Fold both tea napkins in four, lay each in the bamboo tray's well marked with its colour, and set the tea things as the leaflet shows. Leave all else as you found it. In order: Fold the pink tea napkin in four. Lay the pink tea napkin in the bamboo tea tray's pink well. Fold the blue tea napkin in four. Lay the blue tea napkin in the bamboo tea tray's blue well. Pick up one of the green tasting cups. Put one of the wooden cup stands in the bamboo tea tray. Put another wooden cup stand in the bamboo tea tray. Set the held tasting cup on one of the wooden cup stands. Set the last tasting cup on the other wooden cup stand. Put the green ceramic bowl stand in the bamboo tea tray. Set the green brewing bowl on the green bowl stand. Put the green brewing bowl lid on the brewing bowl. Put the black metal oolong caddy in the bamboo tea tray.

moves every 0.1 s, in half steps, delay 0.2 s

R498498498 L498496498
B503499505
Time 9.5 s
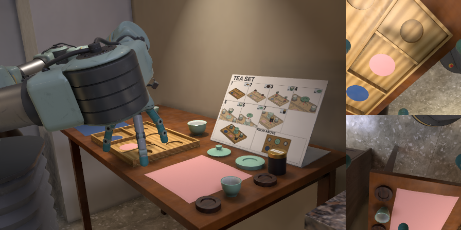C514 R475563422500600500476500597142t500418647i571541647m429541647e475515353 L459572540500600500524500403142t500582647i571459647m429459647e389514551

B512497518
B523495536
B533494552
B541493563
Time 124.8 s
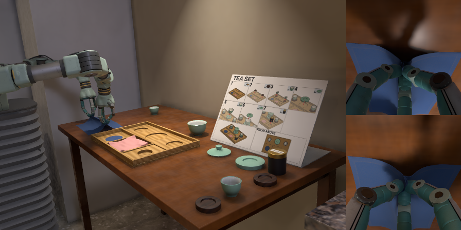C514 R408599635488598517401489492000t500492648i506506648m494505649e415521557 L378600681512598483544510589000t500507647i508494648m493499648e305526709

Ri490493494m512491493 Li489508493m512504494
Rt500510495i489492493m512490492 Lt500492496i488509493m513504493
Rt500511494m513490491 Lt500491495i487509492m514505492
Ri488491492m514490491
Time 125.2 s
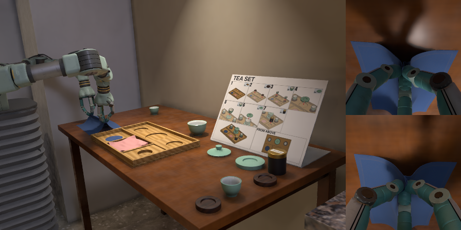C514 R407597635488598517401489492000t500492648i506506648m495505649e415520556 L378598681512598483544510589000t500506647i508494648m493499648e304525709

hold
R496494496 L496492498i487510492
R494486494 L492484494
R491474489 L487474491e496480500
R485464485 L481466487
R479460483 L477460485
R477458483 L475458482
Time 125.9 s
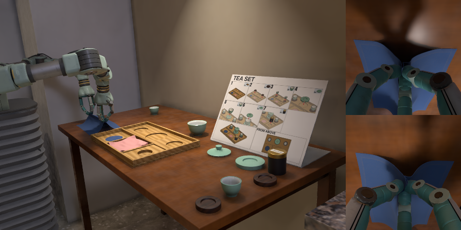C514 R407596634488598517401489492000t500492648i506506648m495505649e415519556 L377596680512598483544510589000t500506647i507494648m493499648e303524710

R475460482 L473458482
R475462482 L471462480
R471466480 L471464480
R471468480 L469468480
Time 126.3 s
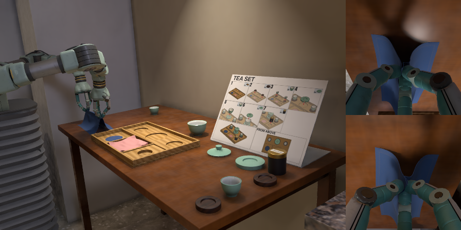C514 R403589632488598517401490492000t500492648i506506648m495506649e415514553 L373590678512598483544510589000t500506647i507494648m493499648e300519710

R469470480 L467472480
R469474478e497478488 L465474478
R465476476 L463476476
R464478474 L463476476
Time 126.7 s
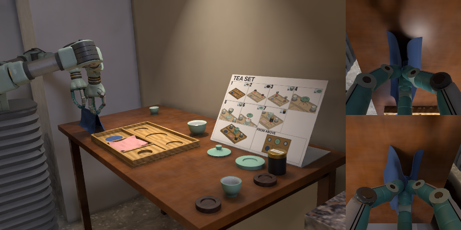C514 R398584629488598517401489492000t500492648i506506648m495506649e415511550 L368585674512598483544510589000t500506647i507494648m493499648e297516711

R464480474 L463480476
R467482476 L465484478
R473486480 L469488480
R479490485 L477490485
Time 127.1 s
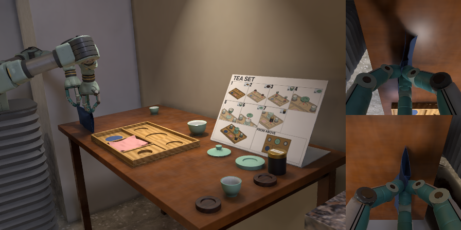C514 R393581625488598517401490492000t500492648i506506648m495506649e414507547 L363581671512598483544510589000t500506647i507494648m493499648e293514712

R485492489 L485492489
R490496491
hold
hold
